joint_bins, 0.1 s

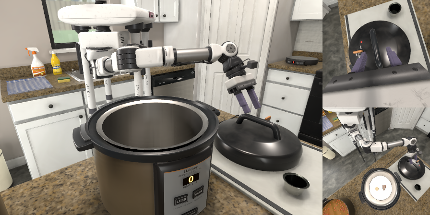R joints -35 104 -93 72 -109 76 67, 525 677 157, 43 41 -80, 70 -72 0, 57. Torso joints 663. Camera 1226 448 436, -91 -13 -38, -14 99 -1

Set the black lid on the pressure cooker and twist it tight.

128 128 128 127 128 128 128 131 128
